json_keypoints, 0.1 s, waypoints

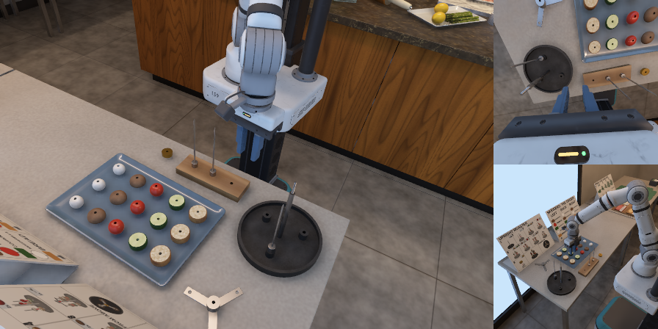R 460 271 225, 0 0 -100, 0 -100 0, 26. Base. Camera 931 534 708, -63 -35 -70, -57 82 10
{"arm": {"points": [459.4, 270.5, 345.1, 460.0, 294.0, 225.2, 460.0, 248.3, 224.9]}, "base": [0.0, 0.0, 0.000]}

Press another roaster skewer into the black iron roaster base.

{"arm": {"points": [418.2, 172.0, 342.6, 418.2, 194.9, 222.6, 418.2, 149.2, 222.6]}, "base": [-0.2, 0.0, 0.000]}
